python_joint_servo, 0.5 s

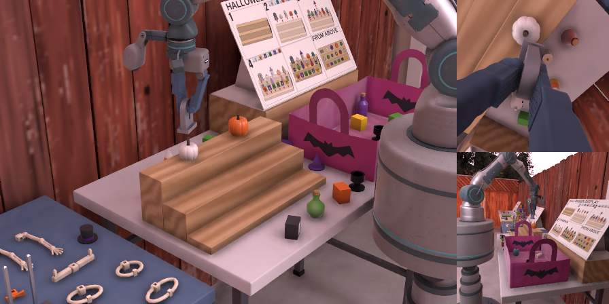R joints -26 38 90 -1 53 100, 575 262 242, 0 -1 -100, 96 29 -1, 13. Torso joints 208. Base. Camera -425 1415 861, 54 -72 -43, -80 -60 -1
arm.servo_j([-0.452, 0.664, 1.564, -0.009, 0.917, 1.739])
arm.gripper.move(0.013)
torso.move(0.208)
base.move(0.000, 0.000, 0.000)

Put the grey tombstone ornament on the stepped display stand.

arm.servo_j([-0.594, 0.756, 1.462, -0.004, 0.919, 2.223])
arm.gripper.move(0.000)
